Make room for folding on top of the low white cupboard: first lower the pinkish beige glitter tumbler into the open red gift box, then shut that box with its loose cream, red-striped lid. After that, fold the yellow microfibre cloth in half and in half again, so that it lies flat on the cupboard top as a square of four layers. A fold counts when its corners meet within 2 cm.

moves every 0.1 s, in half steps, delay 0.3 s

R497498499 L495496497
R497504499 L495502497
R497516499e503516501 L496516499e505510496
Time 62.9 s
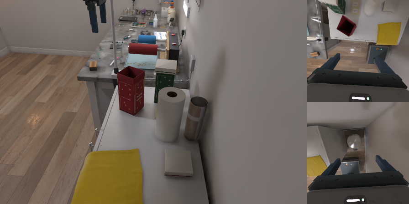C537 R515605247500600500496500400110e431583251 L455560442500600500496500400110e370486470

R497536499e503534501 L496536499e505530496
R497554499e502552499 L496554499e505546496
R499562498e500558500 L497562499e506552498
R499562498e500558500 L497562499e506552498
R497554497e502554499 L497552497e503548497
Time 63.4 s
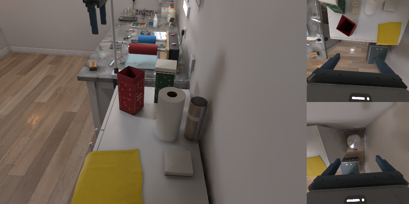C537 R515607247500600500496500400110e431585251 L455563442500600500496500400110e370488471

R497534497e504542501 L495534497e503536495
hold
R497502499
hold
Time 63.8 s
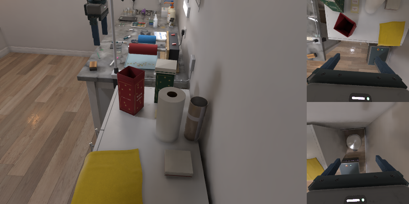C537 R516618247500600500496500400110e431595251 L455573443500600500496500400110e370498471

hold
hold
hold
L498496501
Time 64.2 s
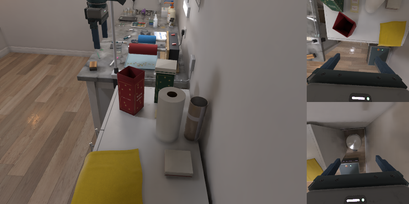C537 R515620247500600500496500400110e432598251 L455575442500600500496500400110e370501470

L499496504501500497500
L504496511500500494500
L508498520501500491500
L515500529501500489500
L520500538502500487500
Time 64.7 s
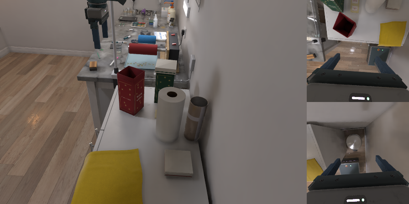C537 R516620247500600500496500400110e431598251 L455575443500600500496500400110e370501470

L524504543502500485500
L527506546501500483500
L531510551502498480500
L536514554502498480500
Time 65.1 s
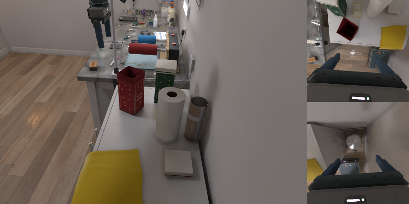C537 R515620248500600500496500400110e431598251 L458575448506600501496501400110e368507473

L540518555502496479500e500616508
L542524554502496480500e507628502
L547530548502494480500e515654495
L551536543503494482500e527652485
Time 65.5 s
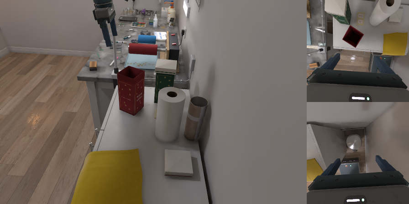C537 R515620248500600500496500400110e431598251 L464577456516599501497502400110e366523476

L554542533503494482500e542652472
L561546521502494485500e555656462
L568550508500494487500
L573552492499496490500
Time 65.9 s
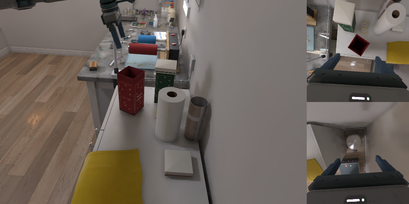C537 R515620248500600500496500400110e431598251 L472582465527596502500503400110e368543475

L577552478500496492500
L580548462
L584544447499498496500
L586538433
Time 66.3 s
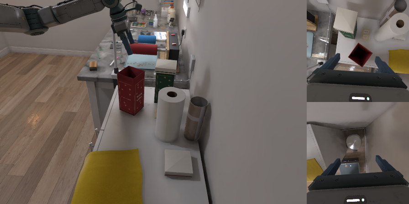C537 R515620248500600500496500400110e431598251 L483591466533594503503502400110e377566469

L584530421497502499500
L582522414498504501500
L578514407498506501500
L575508403499506503500
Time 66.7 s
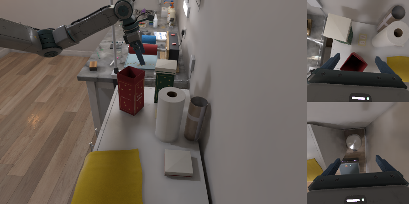C537 R516620248500600500496500400110e431598251 L497599459535594502504501400110e393584456

L568500401501506502500
L561494406501506504500
L552490411501508504500
L544486419
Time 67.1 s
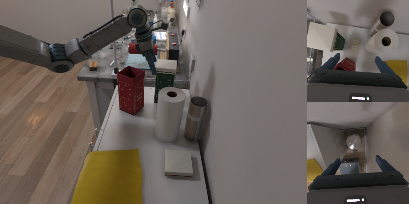C537 R516620247500600500496500400110e431598251 L510602445534594500501499400110e410592439

L536486428501506502500
L528486441501506502500
L520488456
L512492471
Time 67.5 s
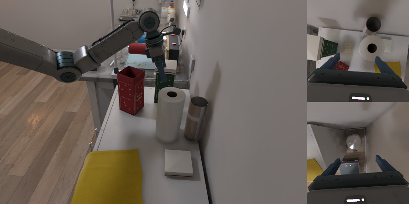C537 R516620247500600500496500400110e431598251 L519601431532595499497500400110e422594425

L503494484
L500496492
hold
hold
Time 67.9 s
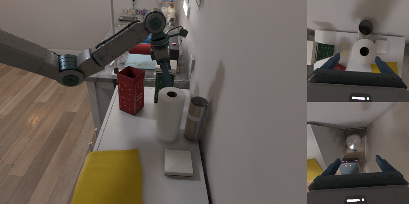C537 R516620247500600500496500400110e431598251 L522600424531595498495500400110e428594418

hold
hold
L497494497
L495492497
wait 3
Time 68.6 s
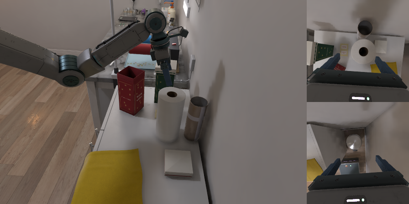C537 R516620247500600500496500400110e431598251 L523599424531595498495500400110e428594417

L515504493
L534514487
L565528480
L588538475
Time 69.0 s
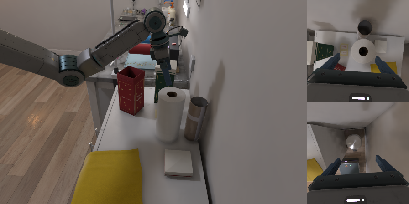C537 R515620247500600500496500400110e431598251 L522599424531595498495500400110e428594417

L606544469
L613548467
L610546470
L600542471
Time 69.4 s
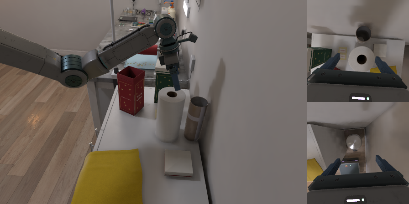C537 R515620248500600500496500400110e431598251 L533604421531595498495499400110e433591412

L578532476
L555522481
L530510489
hold
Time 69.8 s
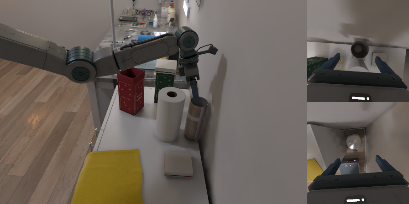C537 R516620247500600500496500400110e431598251 L551612417530595498495499400110e445579402

hold
hold
hold
hold
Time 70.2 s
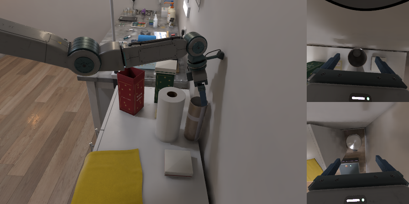C537 R516620247500600500496500400110e431598251 L556615415531595498494500400110e450569398

hold
hold
L494496500
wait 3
L495516497500500500494
L493536498502500499490
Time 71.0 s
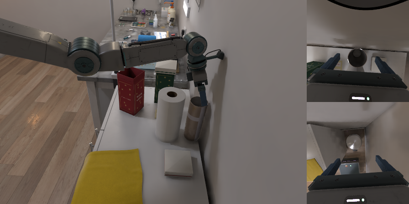C537 R515620247500600500496500400110e431598251 L556615415531595498495500400110e450569398

L493552498
L493552498
L495534497
L495516497
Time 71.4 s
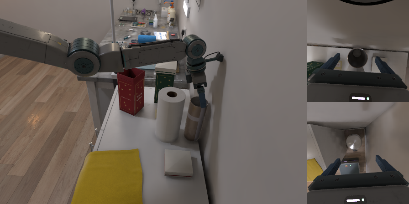C537 R515620247500600500496500400110e431598251 L556618415531595498495500400101e450570398

hold
hold
hold
L496496499
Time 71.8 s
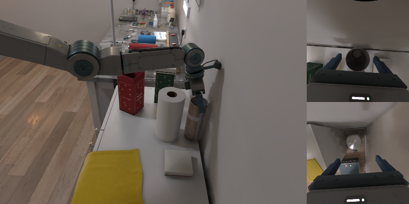C537 R516620247500600500496500400110e431598251 L556624415531595499495501400100e449571397

hold
hold
hold
L495496497500500500460
L495496497500500500460
L495496497500500500460
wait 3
L496496499500500500460
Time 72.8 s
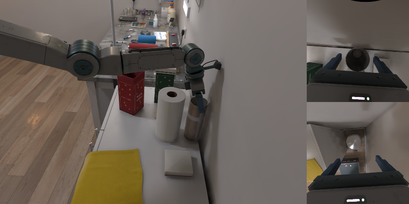C537 R515620247500600500496500400110e431598251 L556624415531595499495501400100e450571397

L496496499500500500460
L496496499500500500490
L493496498500500500490
L493496498500500500490
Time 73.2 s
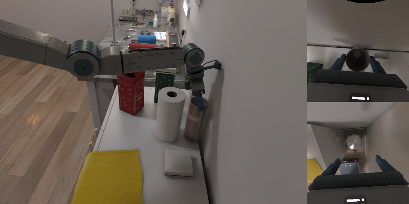C537 R515620247500600500496500400110e431598251 L556624415531595499495500400074e450571397

hold
hold
hold
hold
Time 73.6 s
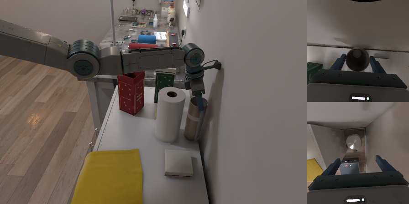C537 R516620247500600500496500400110e431598251 L556624415531595499494500400074e449571397

L496496499
L496492499
L492472500
L487446504
L484420517
L483404533499498498500
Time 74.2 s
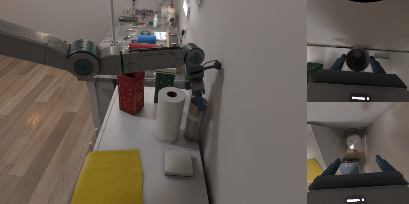C537 R516620247500600500496500400110e431598251 L556624415531595499494500400074e450571397

L486394557499494498500
L490388576501492497500
L491386593501490497500
L484386597501488497500
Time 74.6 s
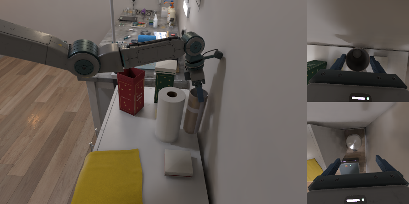C537 R516620247499600500496500400110e431598251 L554613418530595498495500400074e449572400

L467386594499486498500
L447384586501484497500
L422388572501484496500
L404394561502484493500
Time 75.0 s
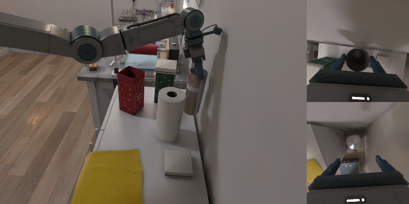C537 R516620247499600500496500400110e431598251 L553596433531595500501500400074e450563406

L388406550502484493500
L378414540503484491500
L371426536505486490500
L366434535505486490500
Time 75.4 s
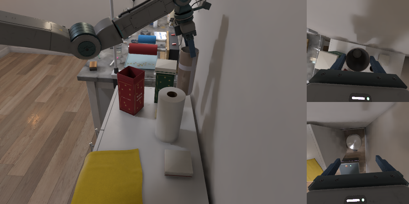C537 R516620248499600500496500400110e431598251 L542579445533594504510500400074e446564416

L361446539505488490500
L358458540504490492500
L356470543505492494500
L354480541502492499500
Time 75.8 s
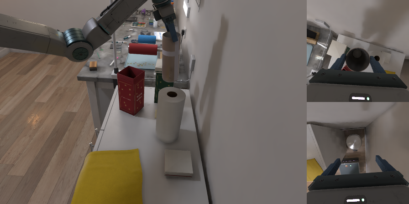C537 R516620248499600500496500400110e431598251 L522568452538592509518502402074e434573429

L357486538498494507500
L364492534493494513500
L389494526492496515500
L417494517493496513500
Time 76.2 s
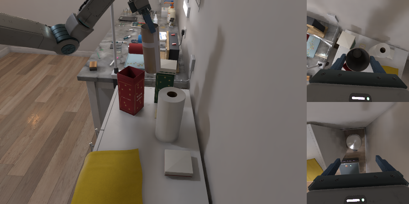C537 R516620248499600500496500400110e431598251 L500564459540591512523502403074e414576448

L452494507
hold
L491496499499500503500
hold
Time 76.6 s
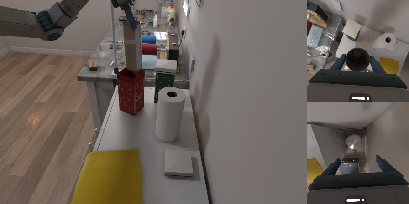C537 R515620248500600500496500400110e431598251 L483563463533594509526500403074e395568463

hold
R495496497
L495508497
L497530497501500502500
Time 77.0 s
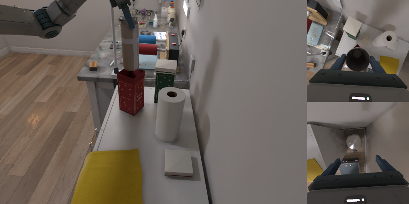C537 R516620248499600500496500400110e431598251 L482563463531595508526500403074e392566464

L499554496
L497572497
L497588497
L495602497
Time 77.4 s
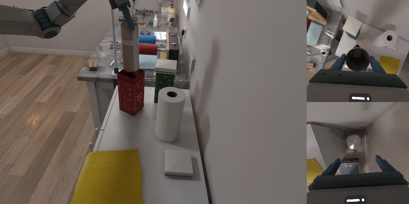C537 R515620247500600500496500400110e431598251 L482566463531595508526500403074e391566465

L493618498
L493628498
L493634498
L495634497
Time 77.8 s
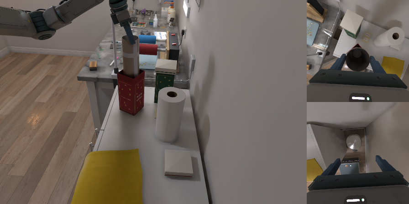C537 R515620247499600500496500400110e431598250 L482581463531595508526500403074e385569466

L495622497
L495598497
L495566497
hold
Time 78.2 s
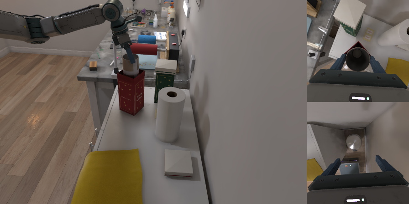C537 R515620247500600500496500400110e431598250 L482603463531595508526500403074e378574466

hold
hold
hold
hold
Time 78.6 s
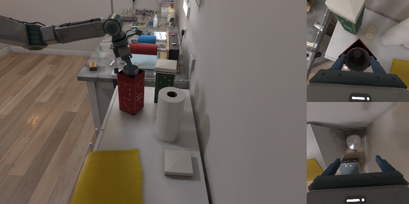C537 R515620247500600500496500400110e431598250 L482615463530595508526500403074e376580463

R497498499
hold
hold
L499494496
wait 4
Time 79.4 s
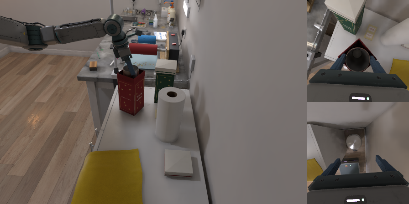C537 R515620248500600500496500400110e431598251 L482615463530595508526500403074e376581463

L496494499
L496498499500498500500
L496502499
L496508499
L495510497500498500500
L495510497
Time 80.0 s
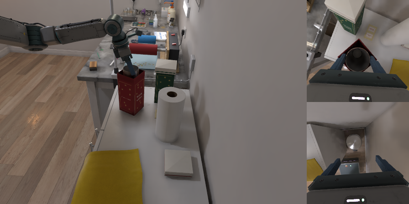C537 R515620248500600500496500400110e431598251 L482615463530595508526500403074e376581463

L495510497
L495510497
L495510497
L495510497
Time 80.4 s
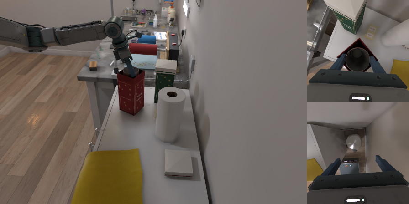C537 R515620248500600500496500400110e431598251 L482617463530595509527500404074e376582462

L496510499
L497510499
L497510499
L497508497
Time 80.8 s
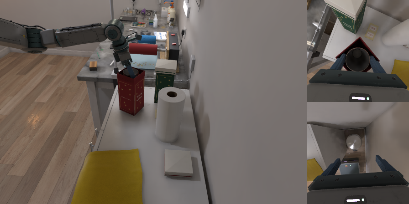C537 R515620248500600500496500400110e431598251 L482620463530595508527500404074e376583461

L497508497
L497508497
L497510497
L497494497
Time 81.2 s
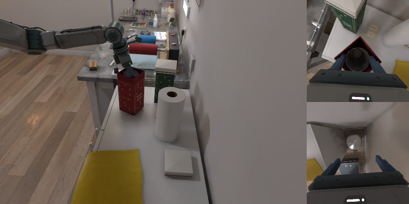C537 R515620248500600500496500400110e431598251 L482623464530595508527500404074e375585461

hold
L497494499
hold
hold
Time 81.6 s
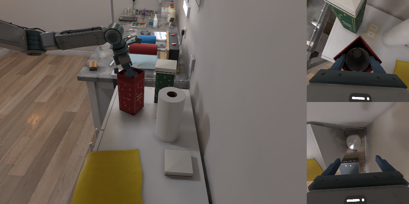C537 R515620247500600500496500400110e431598251 L482623463530595509527500404074e375585460

hold
L497496499500500500514
L497496499500500500504
hold
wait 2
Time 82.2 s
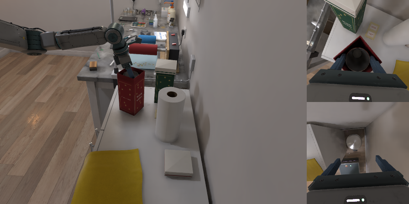C537 R515620247500600500496500400110e431598251 L482623463530595508527500404074e375585460

hold
hold
L495480497
L491458497
